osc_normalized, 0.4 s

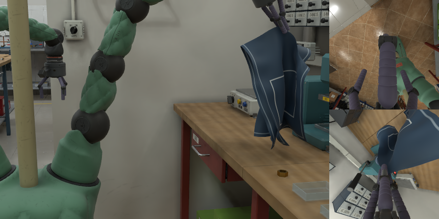R -87 -738 1262, 1 -53 -85, 0 85 -53, 4. L 492 -49 974, 0 0 -100, 0 -100 0, 102. Camera -1183 -184 1269, 96 -18 -21, -18 -98 1

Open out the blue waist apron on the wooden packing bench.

[-0.002, 0.002, 0.005, 0.000, 0.000, 0.000, 1.00, 0.000, 0.000, -0.001, 0.000, 0.000, 0.000, -1.00]
